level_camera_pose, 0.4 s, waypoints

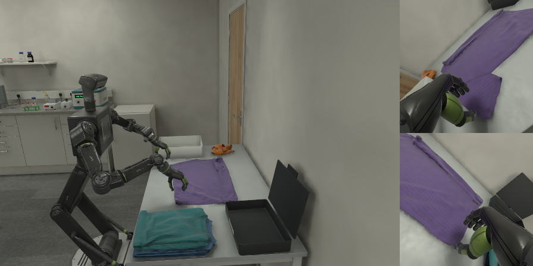R -141 756 1386, 2 100 1, 97 -3 23, 45, tips 15 17 125, 21 77 125, 4 77 125, -13 77 122, -27 79 109. L -286 759 1850, 3 100 0, -100 3 6, 44, tips 15 -17 124, 21 -77 126, 4 -77 125, -12 -77 121, -27 -79 109. Base. Camera 852, -1 30 95, 100 2 0
R465689597502600501597497523045t500500500i500500500m500500500r500500500l500500500 L428690713503600500400503506044t500500500i500500500m500500500r500500500l500500500 B500500500

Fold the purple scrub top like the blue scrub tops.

R465707597503600500598497517045t500500499i500501500r501500500 L422707710503600500400503497044t500501500m500500499l499501500
